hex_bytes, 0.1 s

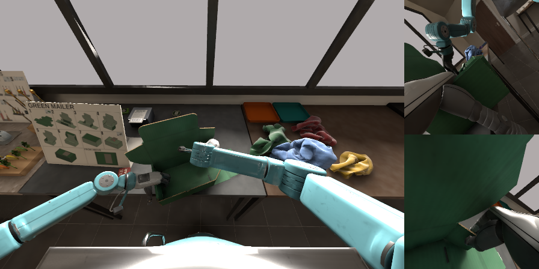R 34 544 350, -4 99 11, 53 -7 84, 0, tips 13 42 124, 18 53 125, 3 57 125. L -160 591 224, 37 92 14, -86 39 -33, 64, tips 61 32 105, 20 -44 118, 4 -50 120. Base. Head 0 49. Camera 1453, 0 75 66, 100 0 0

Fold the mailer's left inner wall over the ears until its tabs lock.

800800800800800800FFF8008008008008008008008008007F77FD7EE8008008004EF80080080080F80880A813812808800800800800800
